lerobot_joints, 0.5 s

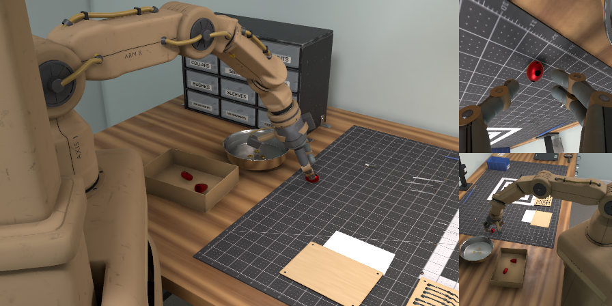R joints 53 80 50 -33 35 -35, 322 -423 41, 6 -42 -91, 99 -11 12, 31, tips 0 -23 122, 10 22 123, -10 22 123. Torso joints 460. Camera -516 -147 536, 87 -12 -47, -14 -99 -1
{"j1.pos": 52.9, "j2.pos": 80.2, "j3.pos": 49.7, "j4.pos": -32.6, "j5.pos": 34.8, "j6.pos": -35.3, "grip.pos": 29, "thumb_x.pos": 0.0, "thumb_y.pos": -23.3, "thumb_z.pos": 122.2, "index_x.pos": 9.7, "index_y.pos": 21.9, "index_z.pos": 122.8, "middle_x.pos": -9.7, "middle_y.pos": 22.3, "middle_z.pos": 123.5, "t1.pos": 460.2}

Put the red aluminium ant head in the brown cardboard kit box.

{"j1.pos": 53.2, "j2.pos": 85.1, "j3.pos": 42.7, "j4.pos": -31.6, "j5.pos": 36.9, "j6.pos": -37.9, "grip.pos": 29, "thumb_x.pos": 0.0, "thumb_y.pos": -23.1, "thumb_z.pos": 122.1, "index_x.pos": 9.7, "index_y.pos": 21.5, "index_z.pos": 122.7, "middle_x.pos": -9.7, "middle_y.pos": 22.7, "middle_z.pos": 123.4, "t1.pos": 460.2}
